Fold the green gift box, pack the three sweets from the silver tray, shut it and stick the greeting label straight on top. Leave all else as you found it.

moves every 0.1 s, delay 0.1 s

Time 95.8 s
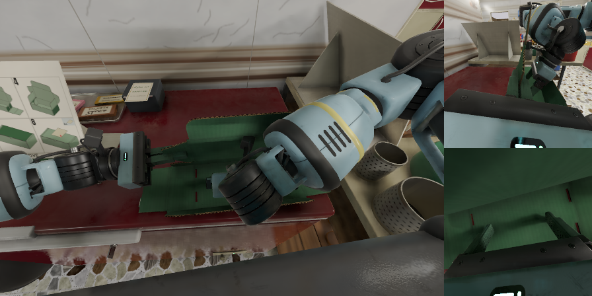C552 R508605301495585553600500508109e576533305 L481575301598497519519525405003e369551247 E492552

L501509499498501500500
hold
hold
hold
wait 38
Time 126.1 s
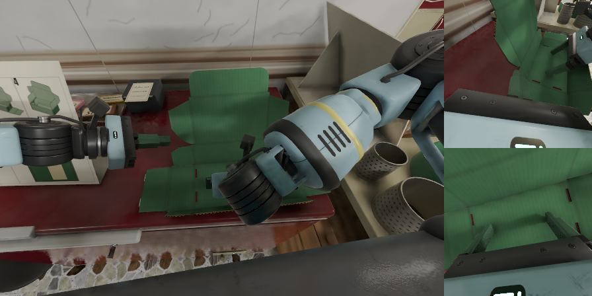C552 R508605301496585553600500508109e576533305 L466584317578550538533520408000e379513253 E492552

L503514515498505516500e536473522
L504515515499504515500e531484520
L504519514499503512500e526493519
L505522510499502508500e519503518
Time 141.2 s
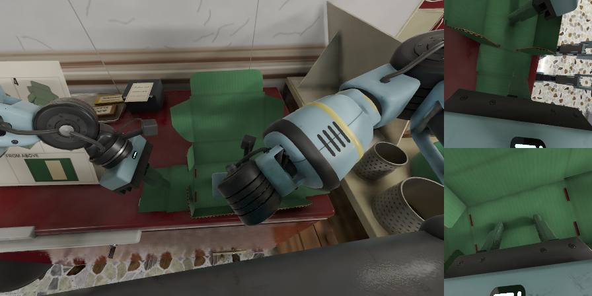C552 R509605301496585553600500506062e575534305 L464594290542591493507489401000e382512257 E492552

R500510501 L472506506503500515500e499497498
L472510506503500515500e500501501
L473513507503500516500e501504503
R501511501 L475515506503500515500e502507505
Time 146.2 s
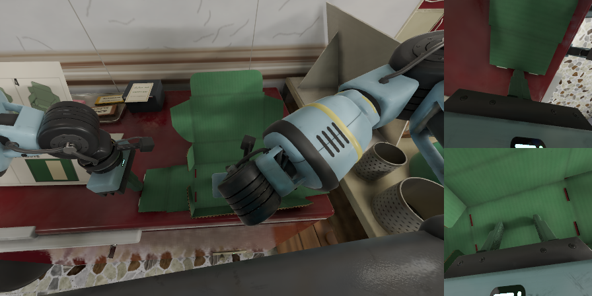C552 R509606301496585553600500506062e575534305 L446603293510599501509500400000e379519257 E492552

L502495502500500496500
L502494501500500496500
L503495502501500496500
L503496502501500497500
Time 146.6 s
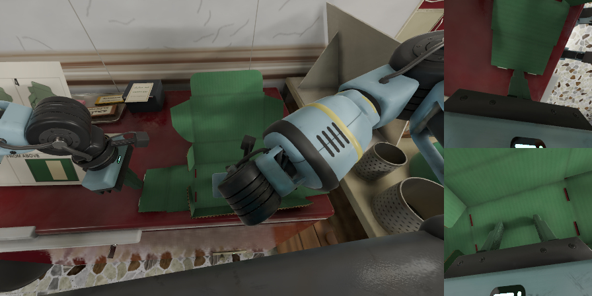C552 R509606301497585553600500506062e575534305 L447600294516599502509500400000e377519255 E492552

L501498501500500498500
L500500501
hold
hold
L498503501499500503500
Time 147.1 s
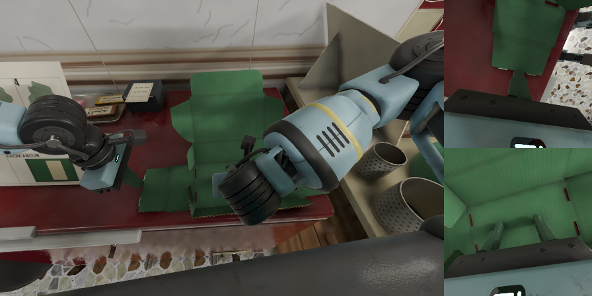C552 R509606301497585553600500506062e575534305 L447600294518598502509500400000e377520254 E492552

L496505501499500506500
L495507502499500510500
L494509502499500512500
L496510502499500509500
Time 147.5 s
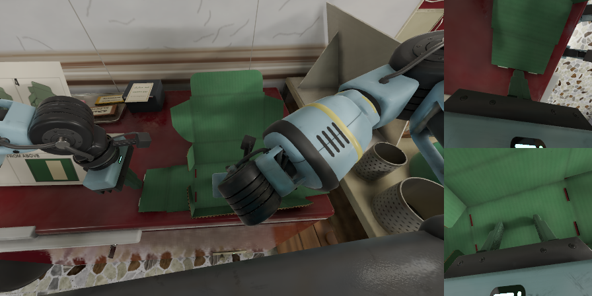C552 R509606301497585553600500506062e575534305 L446602294507600501509500400000e381518259 E492552

L497511501499500505500
L498510500
L500508501
L501506501
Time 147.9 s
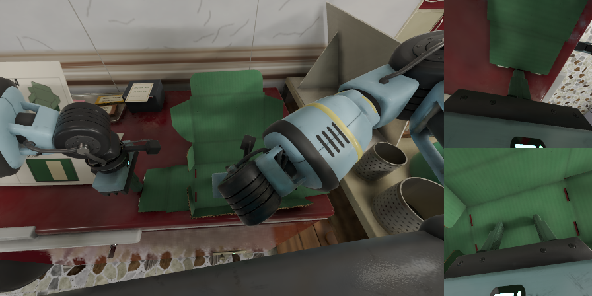C552 R509606301497585553600500506062e575534305 L444606294500600500509500400000e383519261 E492552

L500505501
L500503501
L500502501
hold
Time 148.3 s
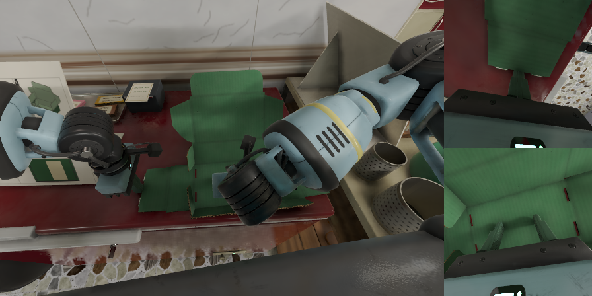C552 R509606301497585553600500506062e575534305 L445607294500600500509500400000e383519262 E492552

hold
L501502501
L502502502
L504502502
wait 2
R500511501
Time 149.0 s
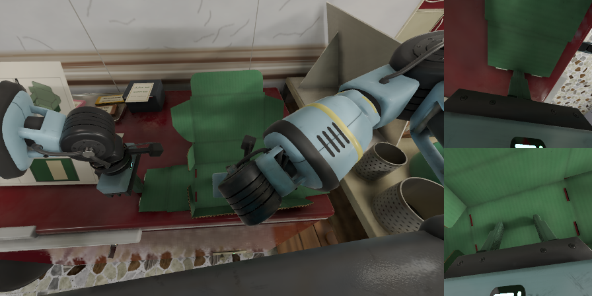C552 R509606301497585553600500506062e576534305 L445607294499600500510500400000e384519262 E492552

hold
hold
L503502501500500499500
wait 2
L503501502
hold
L503500502
L503498502
L503497502
L503496502
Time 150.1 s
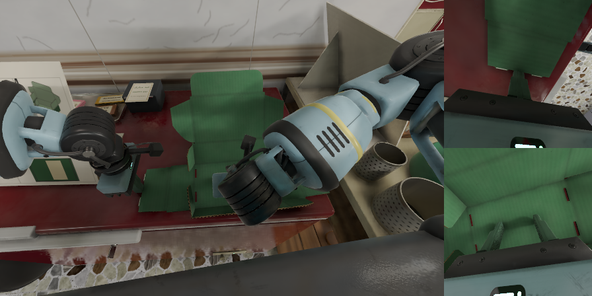C552 R509606301497585553600500506062e575534305 L445607294499600500510500400000e384519262 E492552

L503495502
L504494502
L504494502
L504494502
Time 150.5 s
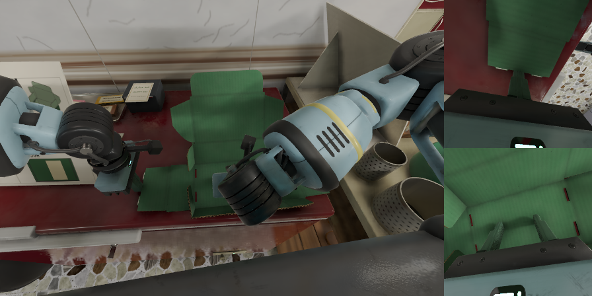C552 R509606301497585553600500506062e575534305 L445605294499600500510500400000e384518262 E492552

L504493502
L504493502
L504493502
L505493502
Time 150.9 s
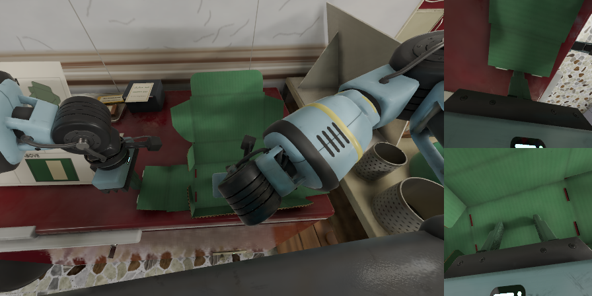C552 R509606301497585553600500506062e575534305 L446602294499600500510500400000e384517261 E492552

L505494502
L504494502
L504495502
L504496502
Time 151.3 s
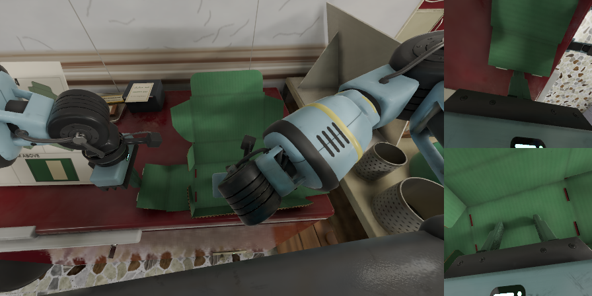C552 R509606301497585553600500506062e575534305 L447599294499600500510500400000e384515261 E492552

L505496502
L504496502
hold
hold
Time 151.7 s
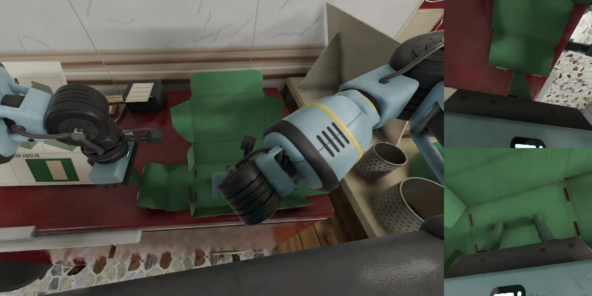C552 R509606301497585553600500506062e575534305 L447597294499600500510500400000e385515261 E492552

L502500501
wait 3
L503501502
L505501502
L507501502
